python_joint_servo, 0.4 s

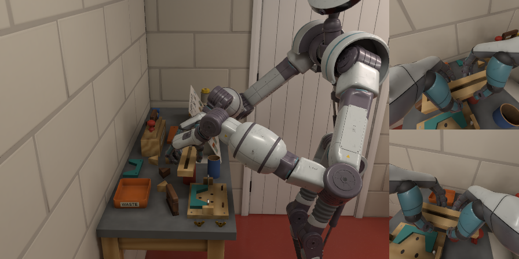R joints 54 13 -58 108 15 -87 83, 643 174 155, 7 40 -91, 98 -18 0, 52, tips 20 21 153, 30 92 155, 6 93 154. L joints 34 45 -19 110 59 -71 29, 653 235 154, -9 -37 -92, -99 17 2, 68, tips 21 -14 153, 30 -102 154, 6 -102 155. Torso joints 555. Base. Camera 692 1511 815, -5 -92 -39, -100 5 0
right.servo_j([0.935, 0.232, -1.008, 1.890, 0.260, -1.522, 1.446])
right.gripper.move(0.052)
right.move_thumb(0.020, 0.021, 0.153)
right.move_index(0.030, 0.092, 0.155)
right.move_middle(0.006, 0.093, 0.154)
left.servo_j([0.594, 0.787, -0.339, 1.927, 1.025, -1.246, 0.499])
left.gripper.move(0.068)
left.move_thumb(0.021, -0.014, 0.153)
left.move_index(0.030, -0.102, 0.154)
left.move_middle(0.006, -0.102, 0.155)
torso.move(0.555)
base.move(0.000, 0.000, 0.000)

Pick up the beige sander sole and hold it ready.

right.servo_j([0.934, 0.232, -1.007, 1.890, 0.260, -1.520, 1.447])
right.gripper.move(0.037)
right.move_thumb(0.022, 0.053, 0.146)
right.move_index(0.030, 0.071, 0.150)
right.move_middle(0.007, 0.082, 0.151)
left.servo_j([0.591, 0.787, -0.340, 1.926, 1.021, -1.242, 0.498])
left.gripper.move(0.060)
left.move_thumb(0.021, -0.019, 0.153)
left.move_index(0.030, -0.097, 0.154)
left.move_middle(0.006, -0.097, 0.154)
